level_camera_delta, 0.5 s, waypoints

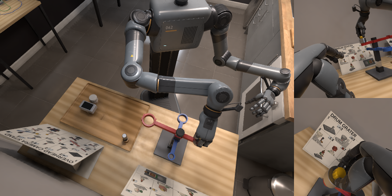R 242 660 190, -1 100 0, -35 -1 -94, 20, tips 16 27 123, 25 66 125, 6 62 123, -14 43 56. L 588 768 401, -70 67 -26, 30 60 74, 96, tips 17 13 122, 29 -106 123, 6 -107 125, -18 -107 121. Base. Camera 976, 1 86 51, 100 -1 0

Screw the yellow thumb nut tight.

R500500500500505501486t503509498i500494499m500498499r500500500 L500500500 B500500500
